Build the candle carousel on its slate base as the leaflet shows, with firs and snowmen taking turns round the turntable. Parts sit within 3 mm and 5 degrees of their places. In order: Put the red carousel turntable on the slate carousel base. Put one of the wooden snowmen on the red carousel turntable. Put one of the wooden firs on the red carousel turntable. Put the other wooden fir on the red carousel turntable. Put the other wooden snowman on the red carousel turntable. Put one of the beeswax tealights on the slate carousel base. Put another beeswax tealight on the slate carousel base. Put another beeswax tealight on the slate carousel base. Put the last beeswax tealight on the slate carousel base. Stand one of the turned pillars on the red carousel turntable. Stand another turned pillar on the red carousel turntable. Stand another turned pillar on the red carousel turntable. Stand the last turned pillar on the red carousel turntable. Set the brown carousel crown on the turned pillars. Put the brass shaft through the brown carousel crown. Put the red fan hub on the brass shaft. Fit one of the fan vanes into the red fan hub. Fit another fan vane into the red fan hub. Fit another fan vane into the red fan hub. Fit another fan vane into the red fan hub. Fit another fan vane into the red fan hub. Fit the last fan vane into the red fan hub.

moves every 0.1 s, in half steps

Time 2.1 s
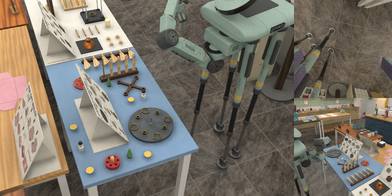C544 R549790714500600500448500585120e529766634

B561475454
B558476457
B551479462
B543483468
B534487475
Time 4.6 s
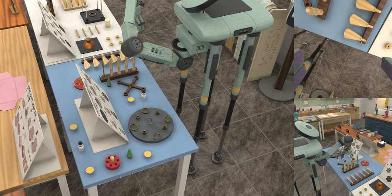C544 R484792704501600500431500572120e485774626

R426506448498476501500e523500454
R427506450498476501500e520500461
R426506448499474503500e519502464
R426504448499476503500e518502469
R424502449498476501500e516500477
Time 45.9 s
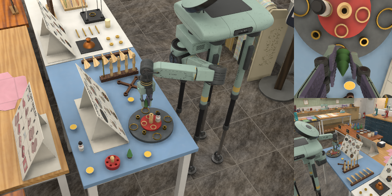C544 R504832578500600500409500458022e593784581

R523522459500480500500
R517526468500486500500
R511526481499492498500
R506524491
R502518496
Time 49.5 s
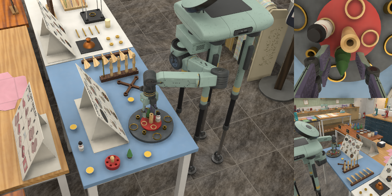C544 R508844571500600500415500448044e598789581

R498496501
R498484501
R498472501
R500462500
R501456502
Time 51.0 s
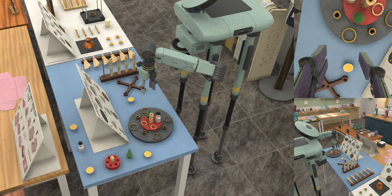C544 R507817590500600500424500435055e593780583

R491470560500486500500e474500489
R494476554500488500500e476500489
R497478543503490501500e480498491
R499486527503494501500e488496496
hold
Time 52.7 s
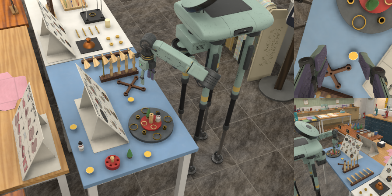C544 R505810603500600500431500428055e584786576

B499505499
B499509498
B499512498
B499515498
B498517497
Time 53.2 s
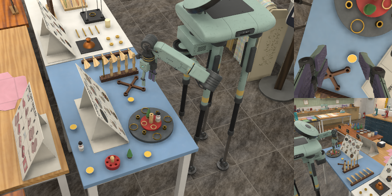C544 R507810599500600500430500428055e585786572

B497520497
B497523496
B497526496
B497528495
B497531495
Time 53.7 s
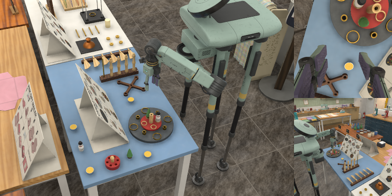C544 R511810591500600500429500429055e589786562

B497533494
B496534494
B496536494
B496538494
B496540494
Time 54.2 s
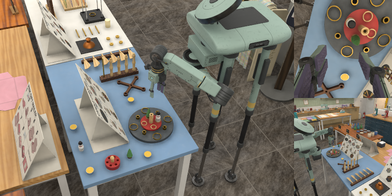C544 R518810576500600500428500431055e595786546

B496542493
B495543493
B495544493
B495545493
B495546492
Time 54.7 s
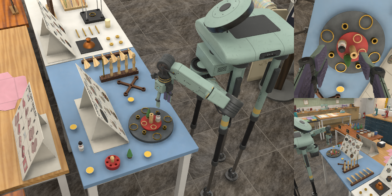C544 R526810557500600500426500433055e602786526

B495547492
B495548492
B495549492
B495547492
B495548492
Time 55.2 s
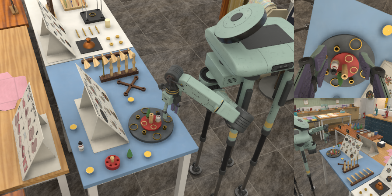C544 R534810538500600500424500435055e609786504

B495548492
B495548492
B495546492
B495544493
B495544493
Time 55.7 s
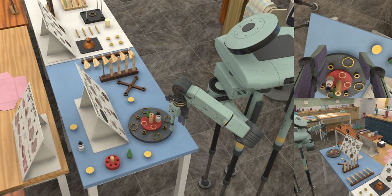C544 R541810518500600500422500437055e615786482

B496544493
B496542493
B496541493
B496538493
B496535494
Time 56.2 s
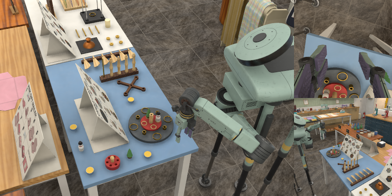C544 R546810500500600500421500439055e620786463

B496533495
B496532495
B497530495
B497527495
B498525496
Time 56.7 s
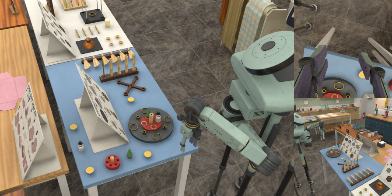C544 R550810487500600500420500441055e623786448

B498522496
B498519497
B498516497
B498513498
B499511498
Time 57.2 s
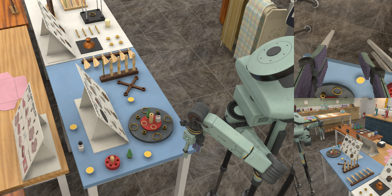C544 R553810480500600500419500442055e625786440

B499508499
B500505499
hold
B501503499
B501506497
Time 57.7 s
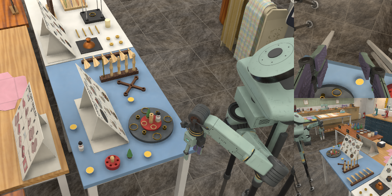C544 R553810478500600500419500442055e625786437

B503510494
B504514491
B505519489
B506523487
B508526485
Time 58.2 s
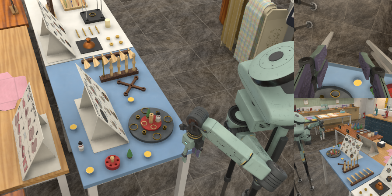C544 R551810473500600500417500445055e621786430

B509529483
B510532481
B510535480
B511537478
B512540476
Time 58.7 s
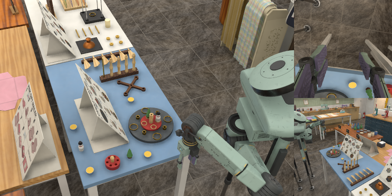C544 R545810464500600500413500450055e612786416

B513542475
B513543475
B514543475
B514545473
B514545473
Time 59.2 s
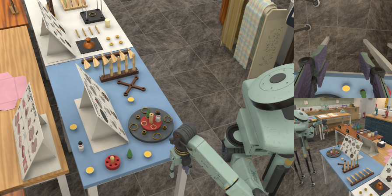C544 R536810453500600500409500459055e598786399

B514547472
B514546473
B514545474
B514544474
B513543475
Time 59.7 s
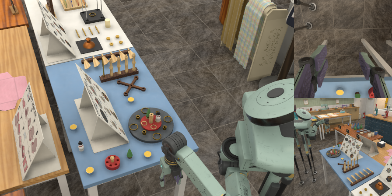C544 R526810442500600500406500467055e582786382

B513542475
B512539477
B512537478
B511535479
B509533481
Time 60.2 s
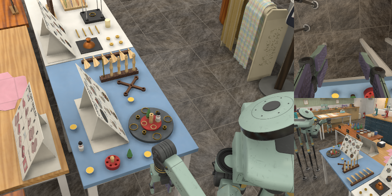C544 R515810433500600500403500476055e567786369

B508530483
B508526485
B507521487
B506518489
B504515491
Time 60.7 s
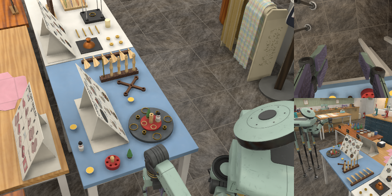C544 R508810428500600500402500481055e557786361

B503511494
B501507496
B501503498
B503503497
B507507494
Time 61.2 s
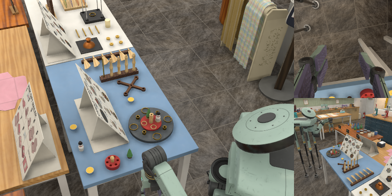C544 R507810427500600500402500483055e554786359

B511514489
B516520484
B520524479
B524528475
B528533471
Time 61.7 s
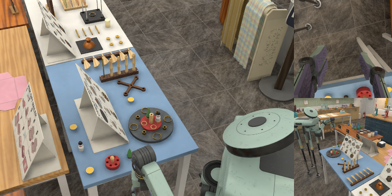C544 R498810427500600500401500488055e539786357

B531536469
B534539467
B537541464
B538542463
B538543462
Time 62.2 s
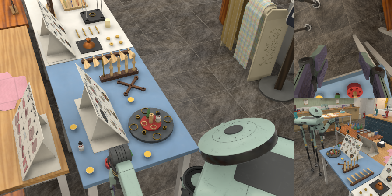C544 R477810430500600500400500499055e509786355

B538544462
B538544462
B536541464
B535539465
B533537467
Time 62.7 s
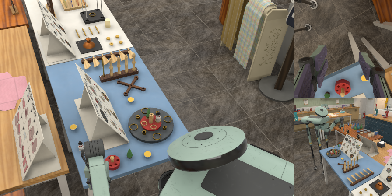C544 R452810436500600500401500514055e476786357

B530534470
B527531473
B523527477
B518522481
B513516486
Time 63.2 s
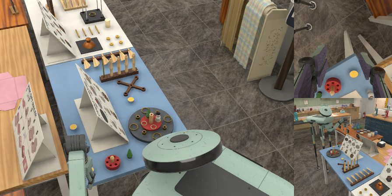C544 R437810442500600500403500523055e453786362

B509511490
B505506495
hold
hold
hold
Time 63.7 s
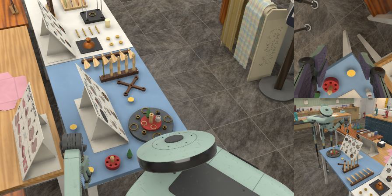C544 R434810444500600500403500525055e449786363

hold
R501500502500502500500
R505502508500508500500e506486501
R511504517500516500500e511474502
R518506524500524500500e499480510
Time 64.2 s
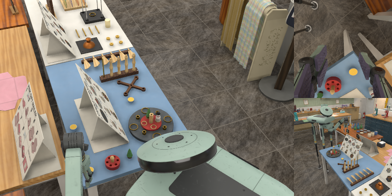C544 R435811445500600500405500531055e450783363

R521506529500530500500e483498518
R523508535500534500500e471506526
R525510539500536500500e467506531
R527508538500536500500
R528506536502538499500
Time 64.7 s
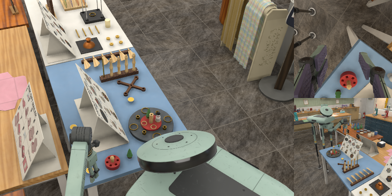C544 R441813454500600500418500557055e443783370

R528508536502538499500
R528510536500536500500
R528510536500536500500
R528508536500536500500
R527508538500536500500e474502541
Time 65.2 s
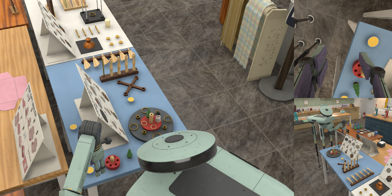C544 R448815464500600500442500581055e435785380

R524508537500536500500e487486535
R524508537502536499500e495476529
R526508536502536499500e490482533
R526510536500538500500e481496544
R525510539500538500500e475504550
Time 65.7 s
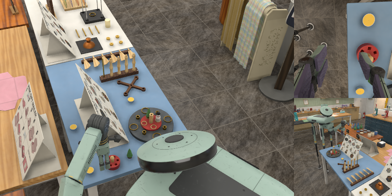C544 R455817473500600500471500596055e431781390

R525510539502536499500
R525510539502534499500
R526510536500536500500
R527508535500536500500
R527510535500536500500
